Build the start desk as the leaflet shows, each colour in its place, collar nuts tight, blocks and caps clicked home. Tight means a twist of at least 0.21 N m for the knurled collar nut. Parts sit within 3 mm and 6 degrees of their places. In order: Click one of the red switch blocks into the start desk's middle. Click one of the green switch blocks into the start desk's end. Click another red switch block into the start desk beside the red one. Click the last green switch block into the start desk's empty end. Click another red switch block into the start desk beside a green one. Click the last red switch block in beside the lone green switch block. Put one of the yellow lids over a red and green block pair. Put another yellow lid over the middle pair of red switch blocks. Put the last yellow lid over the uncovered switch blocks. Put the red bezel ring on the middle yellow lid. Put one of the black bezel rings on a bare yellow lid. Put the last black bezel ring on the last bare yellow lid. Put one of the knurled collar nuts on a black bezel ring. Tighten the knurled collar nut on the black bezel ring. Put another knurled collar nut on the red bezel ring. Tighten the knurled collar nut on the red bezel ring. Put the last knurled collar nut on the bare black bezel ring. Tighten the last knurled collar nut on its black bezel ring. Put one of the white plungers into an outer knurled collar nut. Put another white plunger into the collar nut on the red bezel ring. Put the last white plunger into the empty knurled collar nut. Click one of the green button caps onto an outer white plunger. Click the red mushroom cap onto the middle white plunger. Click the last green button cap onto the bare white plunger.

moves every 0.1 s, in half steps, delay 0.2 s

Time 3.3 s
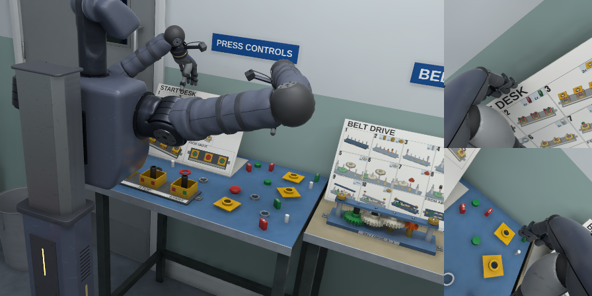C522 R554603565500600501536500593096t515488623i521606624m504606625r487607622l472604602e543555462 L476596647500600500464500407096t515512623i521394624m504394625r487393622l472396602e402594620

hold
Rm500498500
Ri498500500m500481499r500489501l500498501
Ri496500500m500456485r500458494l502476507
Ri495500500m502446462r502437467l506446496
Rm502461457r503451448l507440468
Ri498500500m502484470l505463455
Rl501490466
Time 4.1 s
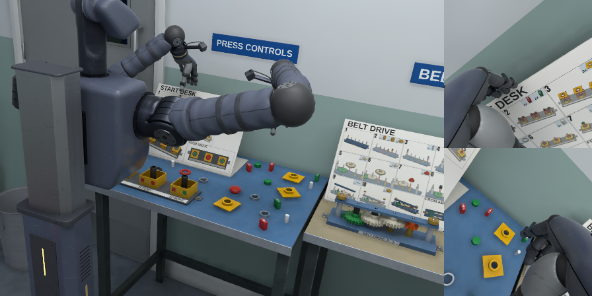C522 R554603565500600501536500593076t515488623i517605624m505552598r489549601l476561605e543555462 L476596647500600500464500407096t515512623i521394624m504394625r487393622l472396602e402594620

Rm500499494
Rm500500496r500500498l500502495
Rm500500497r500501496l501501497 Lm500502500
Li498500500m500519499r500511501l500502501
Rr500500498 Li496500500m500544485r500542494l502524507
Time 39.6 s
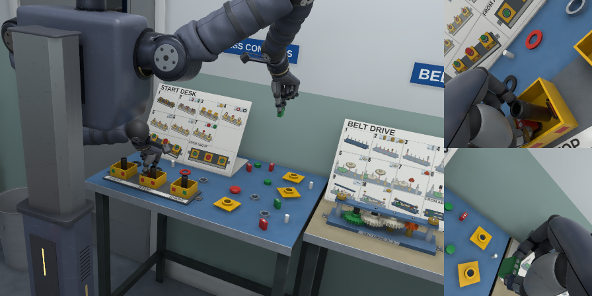C522 R557590577513599494547499588010t514530624i515563625m506545563r490543556l478542551e543496493 L450660582481597512458503409011t514471624i515436625m507455563r490459557l479459551e369624566

hold
L500502500
L500504500
L499504502
L499504502
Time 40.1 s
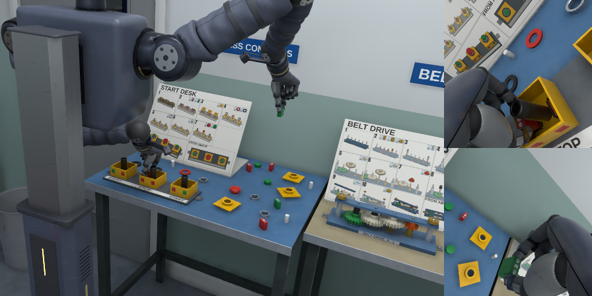C522 R557590577513599494547499588010t514530624i515563625m506545563r490543556l478542551e543496493 L450660582480597512458503409011t514471624i515436625m507455563r490458556l478458550e370624566

L500504500
L500504500
hold
Rt505536484
hold
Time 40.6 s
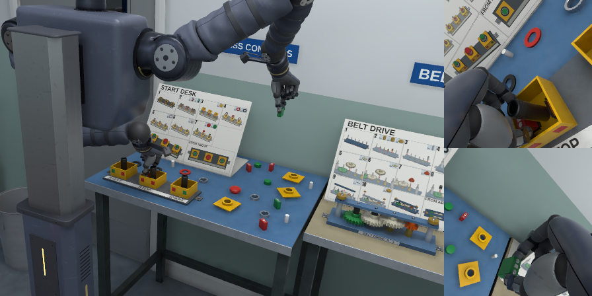C522 R557590577513599494547499588010t514530624i515563625m506545563r490543556l478542551e543496493 L450661582480597512458503409011t514471624i515436625m507455563r490458556l478458550e370624566

hold
Lt501490498i501509498
Lt499500500i500501500
Lt500502500i500499500
Lt500503500i500498500
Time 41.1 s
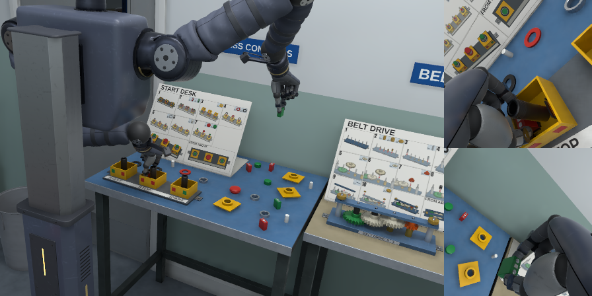C522 R557590577513599494547499588010t515530624i515563625m506545563r490543556l478542551e543496493 L450661582480597512458503409011t514471624i515436625m507455563r490458556l478458550e370624566

Li500498500
hold
Li500497500
hold
Li500496500
Lt501503500
hold
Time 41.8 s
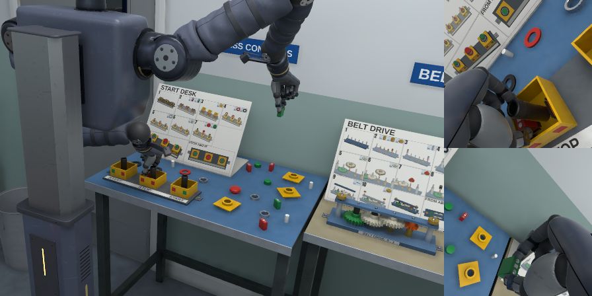C522 R557590577513599494547499588010t515530624i515563625m506545563r490543556l478542551e543496493 L450661582480597512458503409013t514473624i515435625m507455563r490458556l478458550e370624566

L500502500i499495501
Lt500504500
Lt501508501i500491501m500501504r500500503l500501503
Lt501509501i500490501m500501506r500501503
Lt501510501i500489501m500501504r500502507l501502506
Lt501511501i499488501m499502504r500501505l500501503
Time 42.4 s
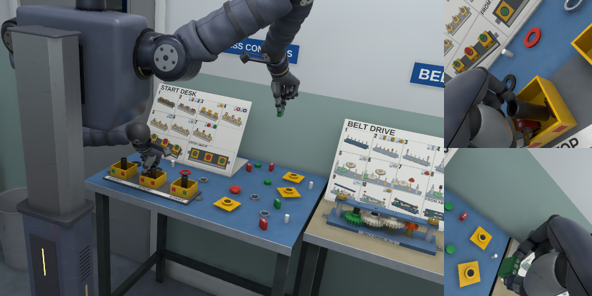C522 R557590577513599494547499588010t515530624i515563625m506545563r490543556l478542551e543496493 L450661582480597512458503409013t514473624i515434625m507455564r490458557l478459551e370624566

Lt501512501i499487501m499502504r500500504
Li499486500r500500502l500500502
Lt501513502i499485501m500500502r500500502
Lt501514501i499484501m500499502r500500502
Lt501515501i498483501l500500502
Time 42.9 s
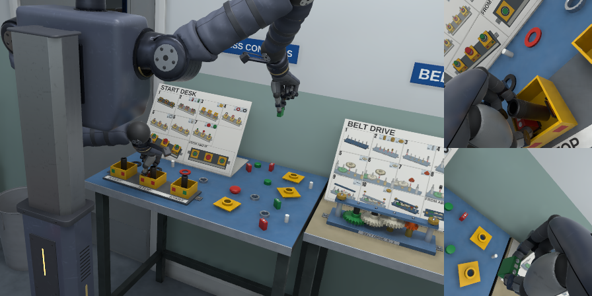C522 R557590577513599494547499588010t515530624i515563625m506545563r490543556l478542551e543496493 L450661582480597512458503409011t515473623i516434624m506458571r490459564l478460556e370624566

L500502500t501516501
L500500500t501517502i498482502m500499501
L502500501t501518502i498482502m500499501
Lt501518502i498482502m500499501
Lt502519501i499481501
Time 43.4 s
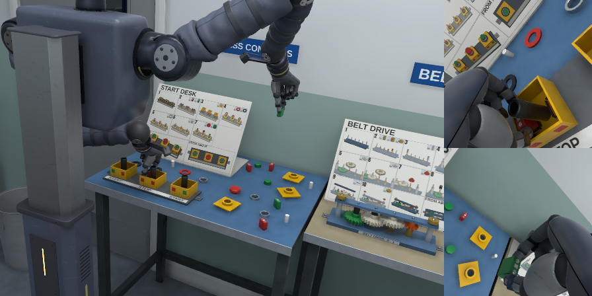C522 R557590577513599494547499588010t515530624i515563625m506545563r490543556l478542551e543496493 L450661582480597512458503409013t515473623i515432624m506457573r490459566l478460559e370624566

Ll501501500
Lt502520501i499480500
hold
L500500500t501521501i498479500
L500496500i498478501
L497494501497500496500t501521501
L495492502493500487500t500521501i498479501
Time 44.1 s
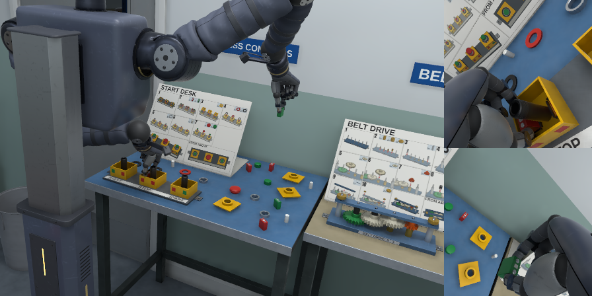C522 R557590577513599494547499588010t515530624i515563625m506545563r490543556l478542551e543496493 L450660582480597512458503409016t516475624i515431625m506456574r490459566l479461559e370624566

L494490503488500480500i498480500
L494488503485500476500
L495488502490500481500t498522500
L497490501497500489500i497480500
Lt498508500i499493500
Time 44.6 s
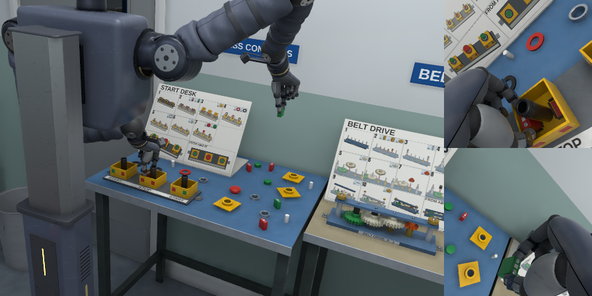C522 R557590577513599494547499588010t515530624i515563625m506545563r490543556l478542551e543496493 L449659582492600504458500409018t517476625i516429626m506456574r490459566l479461559e363623566

Lt500480499i502520499m500500499r500500499l500499499
Lt500497500i502499500m500500501r500500501l500499500
Lt500495499i501501499m500500501r500500501
Rt506536484i507465482 Lt501494499i501508499m499500500r500501500
Lt501480496i502525496m500500497r500500497l500500498
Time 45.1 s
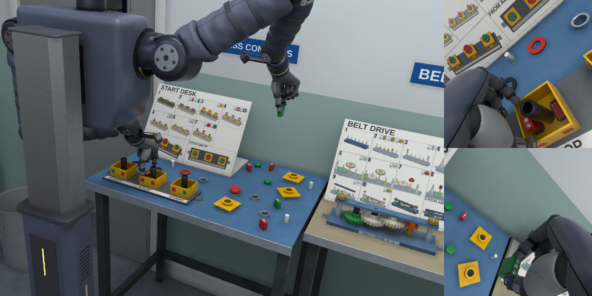C522 R557590577513599494547499588010t515530624i515563625m506545563r490543556l478542551e543496493 L449657582497600503458501409031t515485625i515421626m506456574r490460566l479461559e360623566

Lt501478496i502524496
Lt501484497i501513497m501500497r500500497l500500497
Lt501491499i501507499m500500497r500500497
Lt499508503i498492503m500500503r500500503l500501503
Lt499506503i498494504
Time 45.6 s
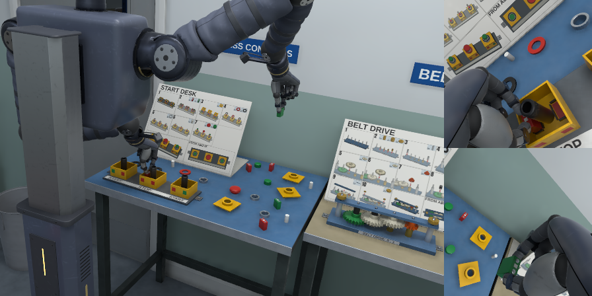C522 R557590577513599494547499588010t516529624i515563625m506545563r490543556l478542551e543496493 L449657582497600502458501409001t516466621i517442622m506457571r490460563l479460557e360623566

Lt499502502i498496502
Lt500496501i500502501
Lt500495500i500505500
Lt500495500
Lt500495500i501506500
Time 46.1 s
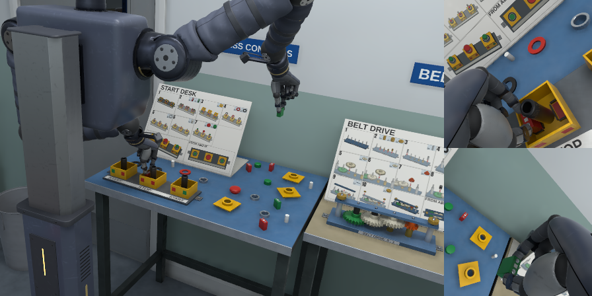C522 R557590577513599494547499588010t516529624i515563625m506545563r490543556l478542551e543496493 L449657582497600503458501409006t515468624i515437625m506457574r490460566l479461560e360623566

Li501505500
Lt500496500i501505500
Lt500494498i501508497m500500499r500500499l500500499
Lm500500498r500500498l500499498
L498502499t501496498m500500497
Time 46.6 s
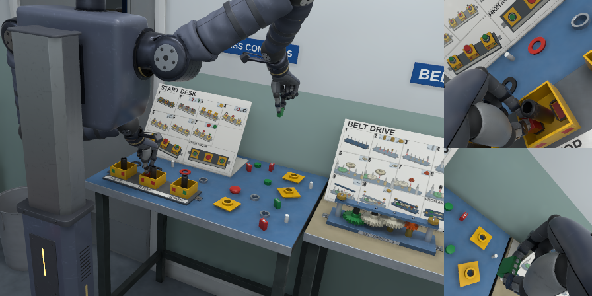C522 R557590577513599494547499588010t516529624i515563625m506545563r490543556l478542551e543496493 L449657582497600503458501409000t515462624i516444626m506457574r490460566l479461560e360623566

L498506499t501496498i501505498r500499498l501499498
L499510497t501495498i501507497m500500498r500499498
Rt503536484 L499514497t500494498i501508497m500500498l500500498
L500514496t501493498i502510497r500500498
L498516495i502511496
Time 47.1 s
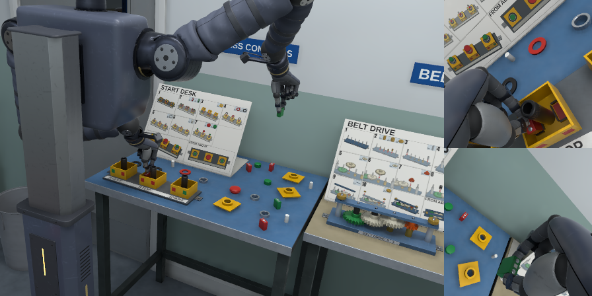C522 R557590577513599494547499588010t516529624i515563625m506545563r490543556l478542551e543496493 L449658583497600503458502409000t516458623i516446625m506456571r490459563l479460557e360623566

L498518495t501493497i502513495m500500499l500500499e498498504
L498522495t501492497i502514494
L498524495t502491496i503516493m500500498r499500499
Lt502490496i503517493
hold
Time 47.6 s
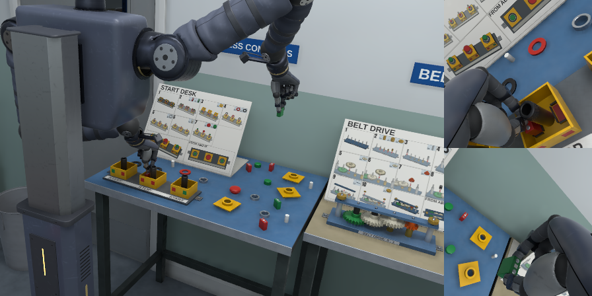C522 R557590577513599494547499588010t515530624i515563625m506545563r490543556l478542551e543496493 L449658583498600504458502409000t515456622i516445625m506456569r490459561l478460555e360623567

L497524494t502488495i504519492m500500499r500499499l500499499
L497524494
L497520494t502486494i504521490r500499499
L497512494
L497506494t502485493i504522489m500500499r500500499l501500499
L498500492t503485493i504523489
L498498492t503484492i504524488m500500498r500500498
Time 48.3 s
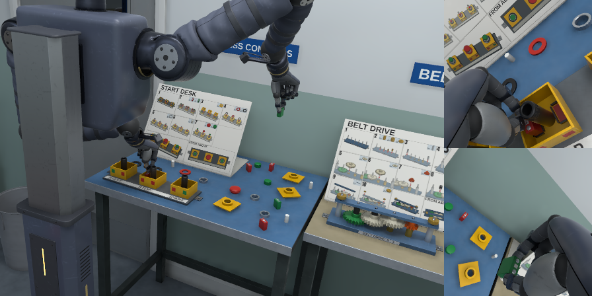C522 R557590577513599494547499588010t515530624i515563625m506545563r490543556l478542551e543496493 L449658583498600504458502409000t515454621i517446625m507456567r490458560l478459554e360623567

L498498492t500506503i499498500m500500508r500501507l500502506
Lt500504503
Lt500503503r500501506
Lt501498499i501508498m500500501r500500501
L500500500t501499499i501507498
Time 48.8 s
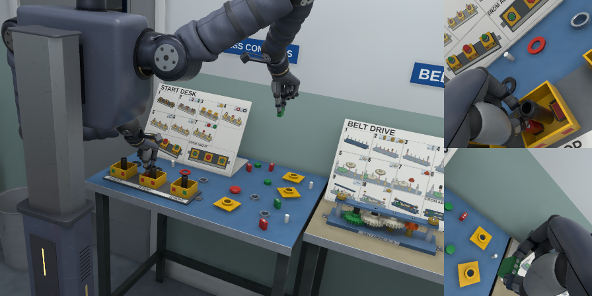C522 R557590577513599494547499588010t515530624i515563625m506545563r490543556l478542551e543496493 L449658582497600503458501409000t515457623i516442626m507456574r490460565l478461559e360623567

Lt500507500i500501499
Lt499514501i499493499
L501500498t499515501i499491500m500500501
Lt500512501
Lt500506501
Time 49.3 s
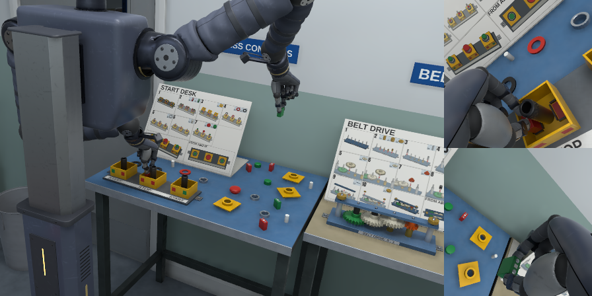C522 R557590577513599494547499588010t515530624i515563625m506545563r490543556l478542551e543496493 L449658582497600503458501409002t515465624i516439625m507457574r490460566l478461559e360623567

Lt500502500
hold
L498502499t500499500
L498506499
L497510501
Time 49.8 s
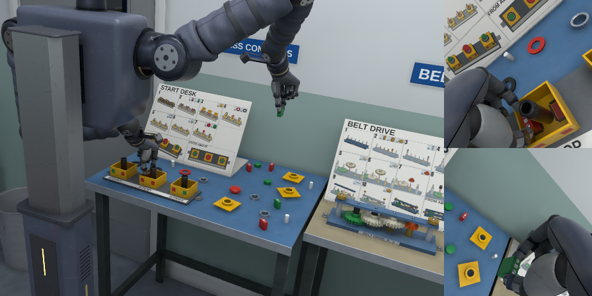C522 R557590577513599494547499588010t515530624i515563625m506545563r490543556l478542551e543496493 L449658582497600503458501409013t515473624i515434625m507456575r490460566l478461559e361623567

L500512500
L500510500
hold
hold
hold
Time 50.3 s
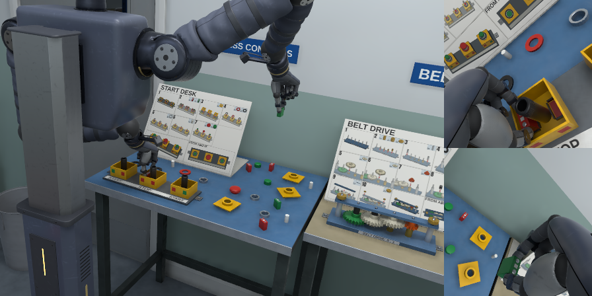C522 R557590577513599494547499588010t515530624i515563625m506545563r490543556l478542551e543496493 L449660582497600503458501409013t515473625i515434625m507456575r490460566l478461559e360623566

L500504500i500505500
L500506500
Lt500497499i500501499
L500504500t501493499i501503499m500500497r500500499l501500499
Lr500500497l501500497
Li501504499m500500497
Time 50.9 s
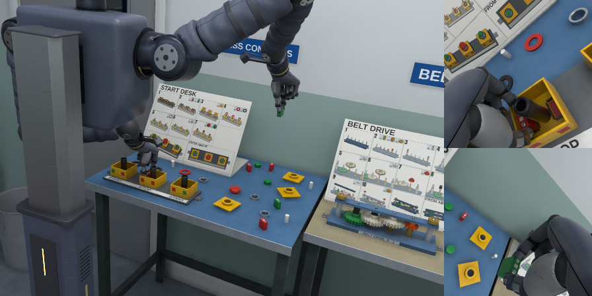C522 R557590577513599494547499588010t515530624i515563625m506545563r490543556l478542551e543496493 L449661582497600503458501409012t515473624i515435625m507456575r490460566l478461559e360623566

Li500504499m500500497r500500497
Lm500500497r500499498l500499498
hold
L500500500
hold
L499498502
L499496502
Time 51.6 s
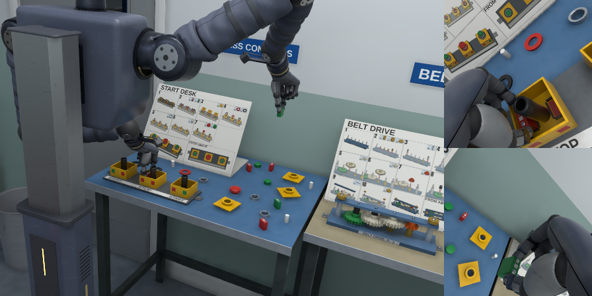C522 R557590577513599494547499588010t515530624i515563625m506545563r490543556l478542551e543496493 L449661582497600503458501409011t515472625i515435625m507456569r490459561l479460555e360623566

L500496500
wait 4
L502496501
hold
L500496500
L500496500
hold
L500496500t500496499i501503499m500500499r500500499
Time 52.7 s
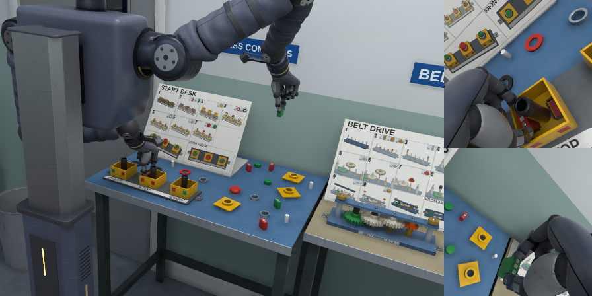C522 R557590577513599494547499588010t515530624i515563625m506545563r490543556l478542551e543496493 L449660582497600503458501409012t515472625i515435625m507456569r490459561l479460555e360623566

L500492500t500499500i500501500m500500499r500500499
L499484502t500501500i500499500m500500501r500500501
L499476502t500502500i500498500m500500501r500500501
L497470501t500504500i500496500
L493460501t500504500i500496500m500500502r500500502l500500502e504498514
L488450501l500501502
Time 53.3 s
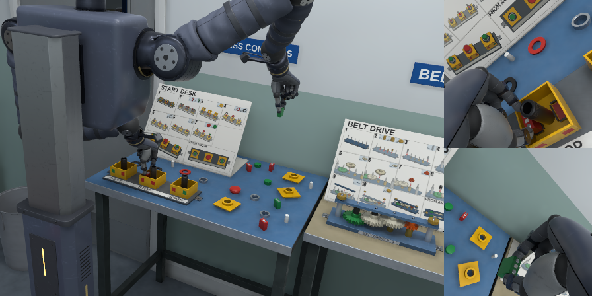C522 R557590577513599494547499588010t515530624i515563625m506545563r490543556l478542551e543496493 L449657583497600503458501409013t515473625i515434625m507456569r490459562l479460555e360623566

L484446505499504502500m499500502r500501503l500501503
L481448510497508501500m499500502r500500502l500500502
L471456521498516499500m500500502r500500502l500500502
L459466530500524500500m500500502
L452476535500530500500m500500502e423460547
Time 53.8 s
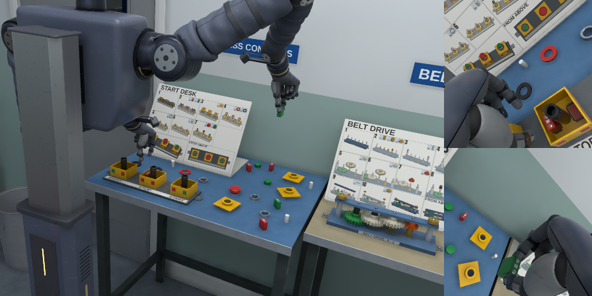C522 R557590577513599494547499588010t515530624i515563625m506545563r490543556l478542551e543496493 L446644584497600502456500410019t515477625i515430625m506456572r490460565l479461558e360622570

L449484536498534499500
L447484540496536498500
L445482539496536498500
L445482539499536497500
L444484538499536497500
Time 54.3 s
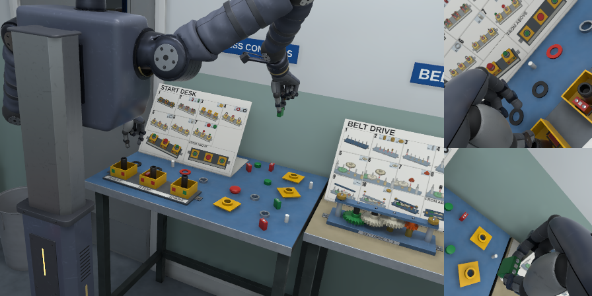C522 R557590577513599494547499588010t515530624i515563625m506545563r490543556l478542551e543496493 L433637593498600501432500427019t515477625i515430625m506457574r490459566l478461559e339610581

L444484538498536499500
L445484536497536496500
L444486538498534495500
L442490537498534495500
L441494534498536492500
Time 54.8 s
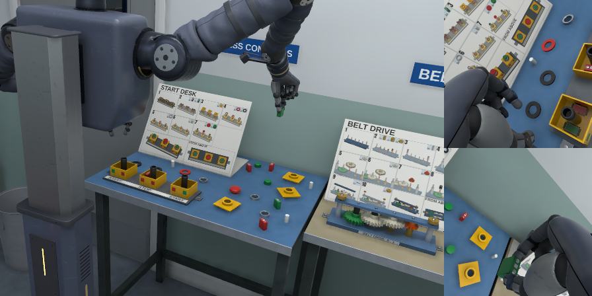C522 R557590577513599494547499588010t515530624i515563625m506545563r490543556l478542551e543496493 L418632604501600501411501455019t515477625i515430625m506457574r490459566l478461559e316586587

L441498534498536490500
L440498536498534490500
L440496536498534490500
L441496534498534490500
L442496533499534488500
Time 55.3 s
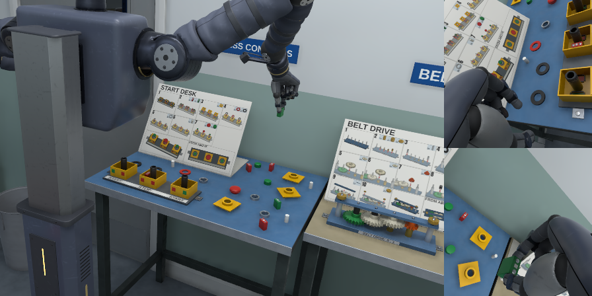C522 R557590577513599494547499588010t515530624i515563625m506545563r490543556l478542551e543496493 L401631614508600499401507486019t515477625i515430625m506457574r490459566l478461559e303564585

L441498530498536490500
L442498533498536490500
L444498534498536490500
L445498532498536490500
L446496530498534490500
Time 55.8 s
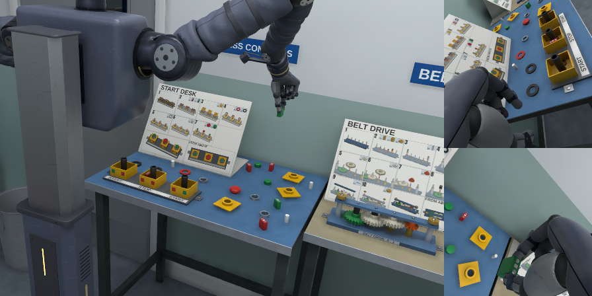C522 R557590577513599494547499588010t515530624i515563625m506545563r490543556l478542551e543496493 L385630623516599494403517518019t515477625i515430625m506457574r490459566l478461559e301560583

L451498528498532490500
L460498524499526493500
L470500518499520497500
L484500509500510500500
hold
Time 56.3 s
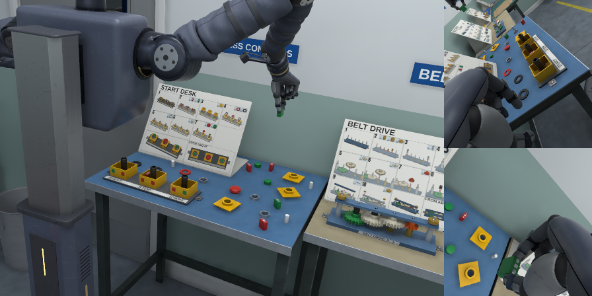C522 R557590577513599494547499588010t515530624i515563625m506545563r490543556l478542551e543496493 L372629631523596487415526546019t515477625i515430625m506457574r490459566l478461559e305566587

hold
hold
hold
L500502500
L500504500
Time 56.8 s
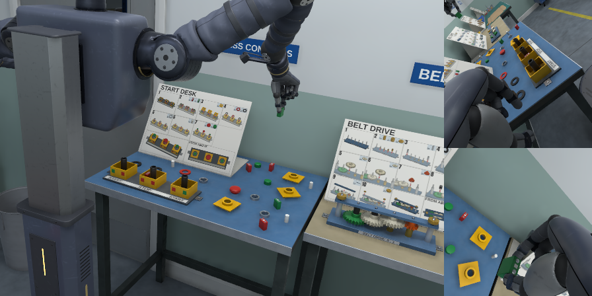C522 R557590577513599494547499588010t515530624i515563625m506545563r490543556l478542551e543496493 L369629632523596486417526549019t515477625i515430625m506457574r490459566l478461559e306567588

hold
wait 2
R501500498
R504504493500502500500
R508510484500506500500
R515516472500510500500
